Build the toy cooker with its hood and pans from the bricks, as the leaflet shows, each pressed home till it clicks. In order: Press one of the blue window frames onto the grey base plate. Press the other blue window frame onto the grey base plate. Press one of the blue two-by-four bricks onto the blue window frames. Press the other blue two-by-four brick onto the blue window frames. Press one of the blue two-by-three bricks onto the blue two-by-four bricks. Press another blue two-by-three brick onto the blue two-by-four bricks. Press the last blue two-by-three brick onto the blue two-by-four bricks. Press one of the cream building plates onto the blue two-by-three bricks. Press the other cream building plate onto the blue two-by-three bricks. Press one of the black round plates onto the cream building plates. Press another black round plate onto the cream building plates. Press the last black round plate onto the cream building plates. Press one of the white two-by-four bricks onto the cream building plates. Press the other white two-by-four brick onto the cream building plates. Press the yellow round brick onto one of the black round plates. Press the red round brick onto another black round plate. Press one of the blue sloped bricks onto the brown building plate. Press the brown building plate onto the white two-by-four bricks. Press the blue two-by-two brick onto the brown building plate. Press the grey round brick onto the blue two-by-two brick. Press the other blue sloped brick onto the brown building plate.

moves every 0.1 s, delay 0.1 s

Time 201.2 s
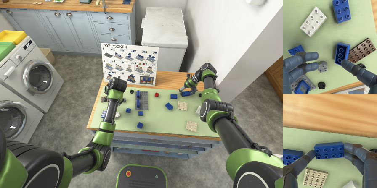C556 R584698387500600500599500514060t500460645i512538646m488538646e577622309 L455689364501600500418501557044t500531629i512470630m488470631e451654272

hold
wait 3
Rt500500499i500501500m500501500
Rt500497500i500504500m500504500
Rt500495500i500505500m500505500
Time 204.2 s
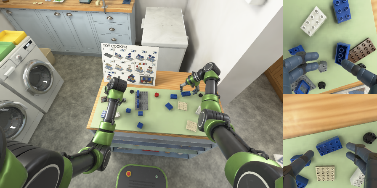C556 R585692387500600500597500475071t500456645i512544646m488544646e575632300 L455689364501600500418501557044t500531629i512470630m488470631e451654272

R500499499501524500500i500488500m500488500
R500499499501524500500t500506500i500495500m500495500
R500499499500524500500t500502500i500498500m500498500
R500499499500524500500t500505499i500496499m500496499
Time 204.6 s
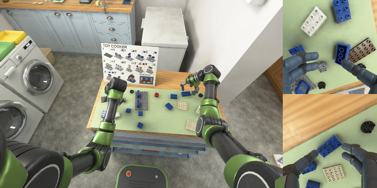C556 R585692387500600500588500452050t500466645i512534646m488534646e574636296 L455689365501600500418501557044t500531629i512470630m488470631e451654272

R500499499500524500500t500513497i500490498m500490498
R500500499500524500500t500502500i500498500m500498500
R501500499500524500500t500497501
R501500499501525500500
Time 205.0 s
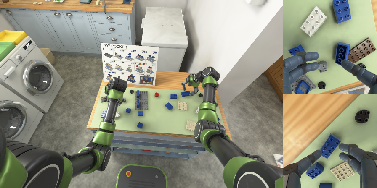C556 R585692387500600500571500430036t500474644i512528645m488528645e572639292 L455689365501600500418501557044t500531629i512470630m488470631e451654272

R501499499501525499500t500497501i500502501
R501500499501524499500
R500500500500524500500t500499500
R500500500500524500500
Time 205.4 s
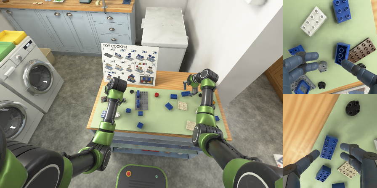C556 R586692387500600500545500411046t500468646i512531647m488530646e570642288 L455689365501600500418501557044t500531629i512470630m488470631e451654272

R500500500500524500500
R501500499501520499500
R500499499501516499500
hold
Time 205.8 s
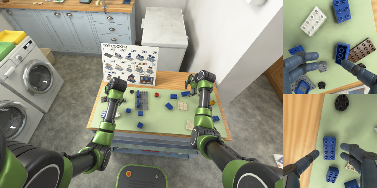C556 R586693387500600500522500403046t500468645i512531647m488530646e568643287 L455689365501600500418501557044t500531629i512470630m488470631e451654272

R499499498500505500500
hold
hold
R500499499
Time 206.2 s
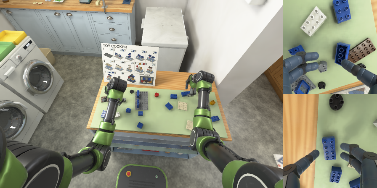C556 R586693387500600500514500401046t500468645i512531647m488530646e567644286 L455689365501600500418501557044t500531629i512470630m488470631e451654272

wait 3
R500499499
hold
hold
R501502500
R501506501
R501509501500499500500
R500510500
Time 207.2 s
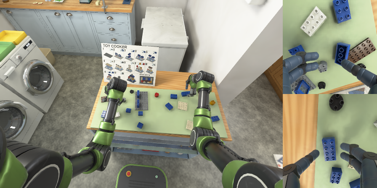C556 R586693388500600500514500401046t500468645i512531647m488530646e568644286 L455689365501600500418501557044t500531629i512470630m488470631e451654272

R500510500
R500509500500500500500
R500508499
R500506499
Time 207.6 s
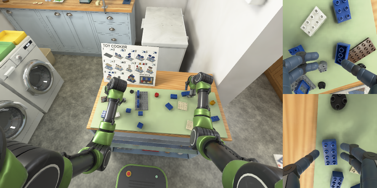C556 R587697388500600500515500401046t500468645i512531647m488530646e568644287 L455689365501600500418501557044t500531629i512470630m488470631e451654272

hold
hold
hold
hold
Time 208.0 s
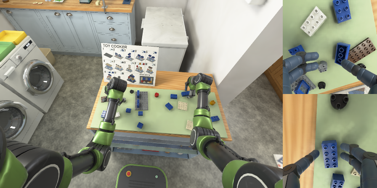C556 R587699388500600500515500401046t500468645i512531647m488530646e568644287 L455689365501600500418501557044t500531629i512470630m488470631e451654272

Rt500505500i500495500m500496500
hold
Rt500505500i500495500m500496500
Rt500505500i500495500m500496500
Rt500505500i500495500m500496500
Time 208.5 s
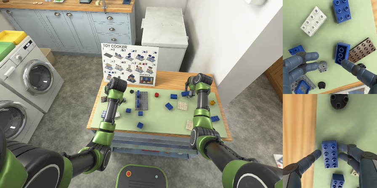C556 R587699388500600500515500401035t500474645i512526647m488526646e568644287 L455689365501600500418501557044t500531629i512470630m488470631e451654272

Rt500505500i500495500m500496500
Rt500505500i500495500m500496501
Rt500505500i500495500m500496501
Rt500505500i500494500m500495500
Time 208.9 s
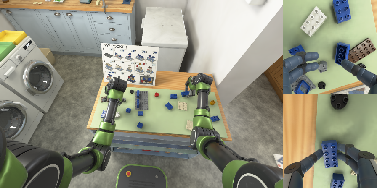C556 R587698388500600500515500401027t500478646i512522647m488522647e568644287 L455689365501600500418501557044t500531629i512470630m488470631e451654273

Rt500506500i500494500m500494500
Rt500503499i500493499m500493499
Rt500501499i500496499m500493499
Rt500503499m500497499
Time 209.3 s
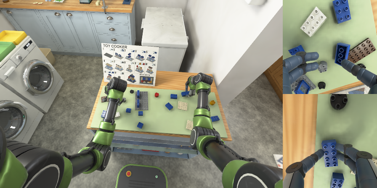C556 R587698388500600500515500401024t500479646i512520648m488520647e568644287 L455689365501600500418501557044t500531629i512470630m488470631e451654273

Rt500507498i500495498m500496498
Rt500510498i500492498m500493498
R499503498t500508498i500493498m500494498
R499503498t500505499
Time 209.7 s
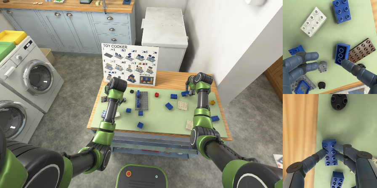C556 R587697389500600500515500401016t500484644i512517646m488517646e568643288 L455689365501600500418501557044t500531629i512470630m488470631e451654273

Ri500495499m500496499
hold
R500505498
hold
Rt500504499
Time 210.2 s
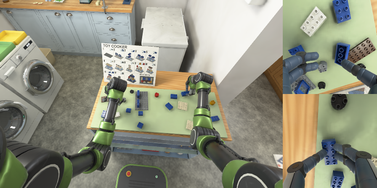C556 R587696389500600500515500401014t500485644i512516646m488517646e568643287 L455689365501600500418501557044t500531629i512470630m488470631e451654273

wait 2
R500504498t500503499
R500502498t500498500i500500499m500501500
R500501498t500494501i500505500m500504500
R501500498t500493502i500506501m500506501
R501499498t500486502i500513501m500512501
R501498499t500489501
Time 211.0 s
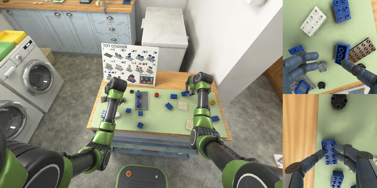C556 R586696388500600500515500401022t500480645i512519646m488520646e568644287 L455689365501600500418501557044t500531629i512470630m488470631e451654273

hold
hold
hold
Rm500501500
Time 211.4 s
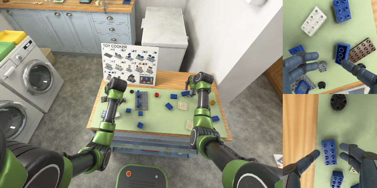C556 R587696388500600499515499401043t500469646i512530647m488530647e568643287 L455689365501600500418501557044t500531629i512470630m488470631e451654272

R499499499
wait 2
R497502499500499500500
R496505499500498500500
R495507499500497500500
R497508499
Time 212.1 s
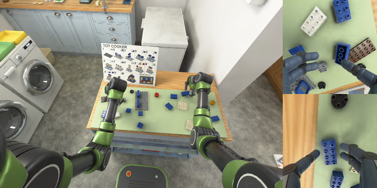C556 R586697388500600499516499401044t500469646i512530647m488530647e568644287 L455689365501600500418501557044t500531629i512470630m488470631e451654272

R498507499
R499506499
hold
R500501499
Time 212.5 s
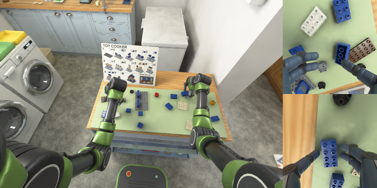C556 R585700388500600499517499402044t500469646i512530647m488530647e567644287 L455689365501600500418501557044t500531629i512470630m488470631e451654272

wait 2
Rt500505500i500495500m500495500
hold
Rt500505500i500495500m500495500
Rt500505500i500495500m500495500
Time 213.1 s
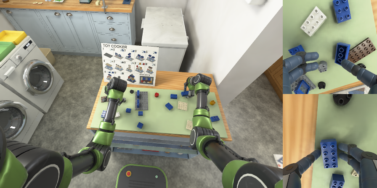C556 R585700388500600499517499402036t500473646i512526647m488526647e568644287 L455689365501600500418501557044t500531629i512470630m488470631e451654272

Rt500505500i500495500m500495500
Rt500505500i500495500m500495500
Rt500506500i500495500m500495500
Rt500506500i500494500m500494500
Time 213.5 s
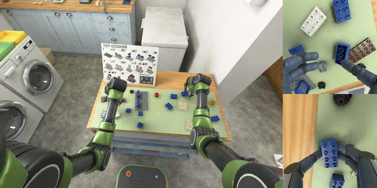C556 R585700388500600500517500402028t500477646i512522647m488522647e568644287 L455689365501600500418501557044t500531629i512470630m488470631e451654272

Rt500506500i500494500m500494500
Rt500502499i500493499m500493499
Ri500497499m500493499
Rt500507497i500495498m500495498
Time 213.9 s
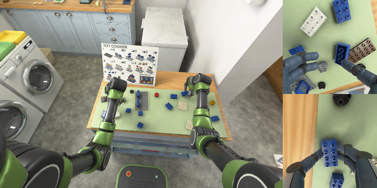C556 R585699389500600500517500402024t500479647i512520648m488520648e568643287 L455689365501600500418501557044t500531629i512470630m488470631e451654273

Rt500511497i500493498m500494498
Rt500512497m500494498
hold
R500500499
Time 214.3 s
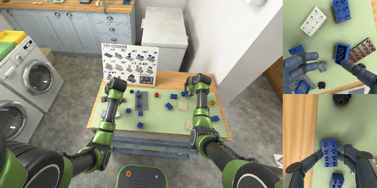C556 R585699388500600499517499401022t500480646i512519647m488519647e568643287 L455689365501600500418501557044t500531629i512470630m488470631e451654273

R500499499t500509497
R500497499
R500496499
R500496499
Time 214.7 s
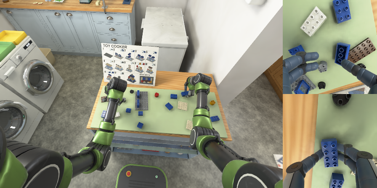C556 R585699388500600499517499402021t500481646i512519647m488519647e567644287 L455689365501600500418501557044t500531629i512470630m488470631e451654273

hold
hold
hold
hold
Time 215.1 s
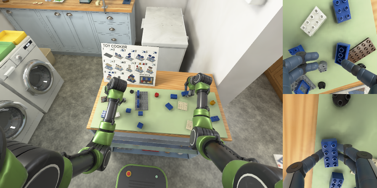C556 R585699388500600499517499402021t500482646i512519647m488519647e568644287 L455689365501600500418501557044t500531629i512470630m488470631e451654272

R500501499
R500504500
hold
Rt500506498i500494498m500495498
R499501499t500503499i500497499m500497499
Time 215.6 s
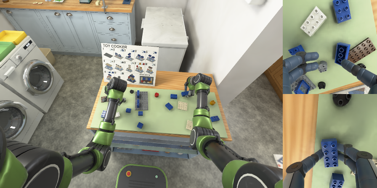C556 R585699388500600499517499402022t500481646i512520647m488520647e568644287 L455689365501600500418501557044t500531629i512470630m488470631e451654272

Rt500499500i500501500m500501500
Rt500493500i500507500m500507500
Rt500488500i500511500m500511500
Ri500508499
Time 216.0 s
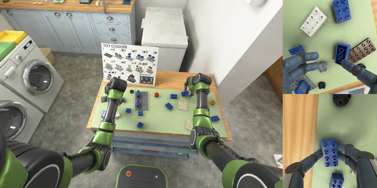C556 R585699388500600499517499402029t500477646i512523647m488523647e568643287 L455689365501600500418501557044t500531629i512470630m488470631e451654273

Rt500494500m500505500
hold
hold
hold
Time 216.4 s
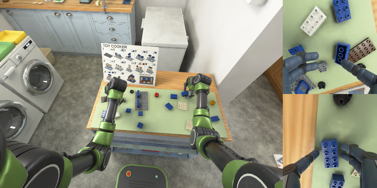C556 R585700388500600499517499402046t500468646i512531646m488531647e567644287 L455689365501600500418501557044t500531629i512470630m488470631e451654272

hold
R500496499
R500492499
R500487499
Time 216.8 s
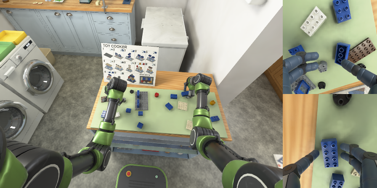C556 R585699388500600500517500402046t500468646i512531646m488531647e567644287 L455689365501600500418501557044t500531629i512470630m488470631e451654272

R500485498
R500488498
hold
R499497499
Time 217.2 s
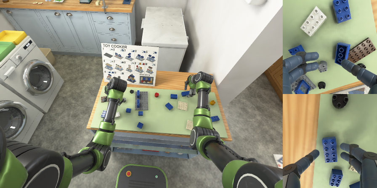C556 R585695388500600500517500402046t500468646i512531646m488531647e568644287 L455689365501600500418501557044t500531629i512470630m488470631e451654272

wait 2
R500499499
hold
R500497499500497500500
R500496499500492500500
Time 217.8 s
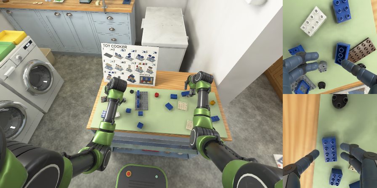C556 R585695388500600499517499402046t500468646i512531646m488531647e568644287 L455689365501600500418501557044t500531629i512470630m488470631e451654272

R500495499500486500500
R500495499500482501500t500497499i500504500m500504499
R499496499500479501500t500488499i500512500m500512499
R499498499500478500500t500487500i500514500m500514500
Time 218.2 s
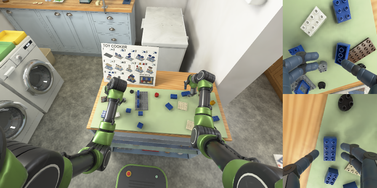C556 R586694388500600499533499406050t500466646i512533646m488533646e569643288 L455689365501600500418501557044t500531629i512470630m488470631e451654272

R499499499500478500500t500490500
R500498499501478500500
R500499499501478500500
R500499499500477500500
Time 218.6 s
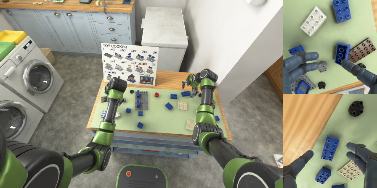C556 R586693388500600500559500419074t500454645i512545646m488545647e571641291 L455689365501600500418501557044t500531629i512470630m488470631e451654272

R499500499500477500500
R499499500500477501500
R499499499500478501500
R499499499500478500500
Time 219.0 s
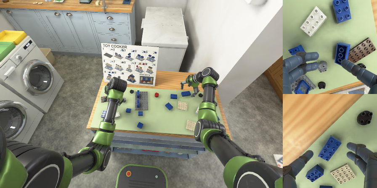C556 R585694388500600500578500437074t500454645i512545646m488545647e573637294 L455689365501600500418501557044t500531629i512470630m488470631e451654272

R499498499500478500500
R498498499500478500500
R498498499500478500500
R498499498500478500500
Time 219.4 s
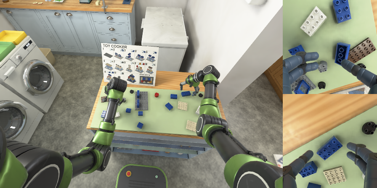C556 R585694388500600500590500457074t500454645i512545646m488545647e574635297 L455689365501600500418501557044t500531629i512470630m488470631e451654272

R498498498500477500500
R499498498500477500500
R499498498500477500500
R499498498500478500500
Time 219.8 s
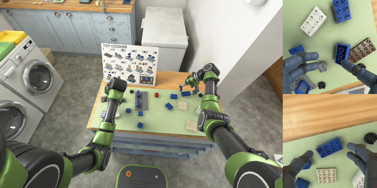C556 R585693388501600500599500485074t500454645i512545646m488545647e576630303 L455689364501600500418501557044t500531629i512470630m488470631e451654272

R498498498500478500500
R498499498500479500500
R499499498500481500500
R499499498500485500500
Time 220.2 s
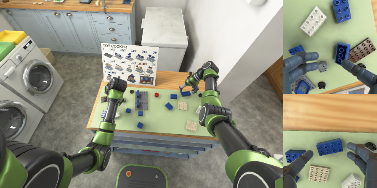C556 R585693388500600501600500507074t500454645i512545646m488545647e576626306 L455689364501600500418501557044t500531629i512470630m488470631e451654272

hold
hold
hold
hold
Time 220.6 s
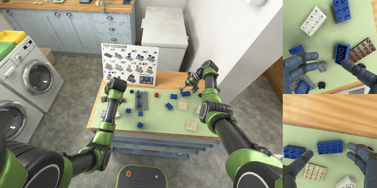C556 R584693388500600501598500518074t500454645i512545646m488545647e577623308 L455689364501600500418501557044t500531629i512470630m488470631e451654272

R500502499499499500500
R500506499
R500509499
R500510499
R500510499
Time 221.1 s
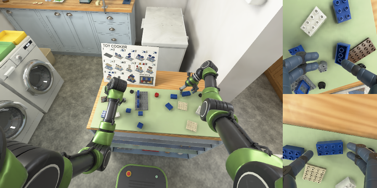C556 R585696388500600499598500518074t500454645i512545646m488545647e577621310 L455689364501600500418501557044t500531629i512470630m488470631e451654272

R500510499500500499500
R499509499e501495506
R499506499
hold
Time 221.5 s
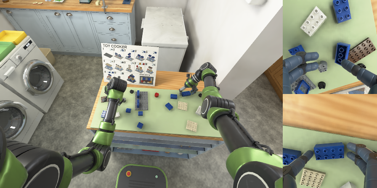C556 R585699388501600499598499519074t500454645i512545646m488545647e578619312 L455688364501600500418501557044t500531629i512470630m488470631e451654272

hold
hold
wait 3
R499499497
hold
